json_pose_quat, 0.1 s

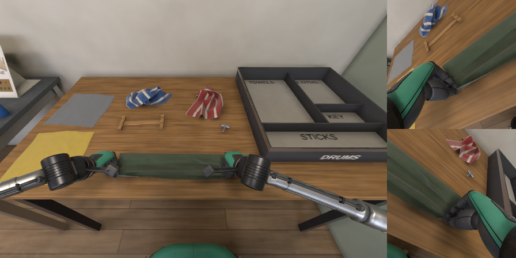R 374 -122 16, -5 0 -100, 100 0 -5, 0, tips 15 39 126, 21 51 126, 4 49 127, -13 47 122, -28 49 109. L 376 282 16, -5 0 -100, -100 0 5, 0, tips 15 -42 126, 22 -53 126, 3 -49 126, -13 -47 122, -28 -52 109. Base. Head 0 43. Camera 119 0 536, 67 0 -74, 0 -100 0
{"right": {"position": [0.374, -0.122, 0.016], "rotation": [0.020, -0.706, -0.707, 0.018], "gripper": 0.000, "thumb": [0.015, 0.039, 0.126], "index": [0.021, 0.051, 0.126], "middle": [0.004, 0.049, 0.127], "ring": [-0.013, 0.047, 0.122], "little": [-0.028, 0.049, 0.109]}, "left": {"position": [0.376, 0.282, 0.016], "rotation": [0.019, 0.707, -0.707, -0.018], "gripper": 0.000, "thumb": [0.015, -0.042, 0.126], "index": [0.022, -0.053, 0.126], "middle": [0.003, -0.049, 0.126], "ring": [-0.013, -0.047, 0.122], "little": [-0.028, -0.052, 0.109]}, "base": [0.000, 0.000, 0.000], "head": [-0.001, 0.749]}

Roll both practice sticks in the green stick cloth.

{"right": {"position": [0.374, -0.123, 0.016], "thumb": [0.016, 0.057, 0.120], "index": [0.020, 0.042, 0.122], "middle": [0.004, 0.043, 0.124], "little": [-0.028, 0.050, 0.109]}, "left": {"thumb": [0.017, -0.064, 0.118], "index": [0.021, -0.042, 0.122], "middle": [0.004, -0.043, 0.123], "little": [-0.027, -0.049, 0.109]}}
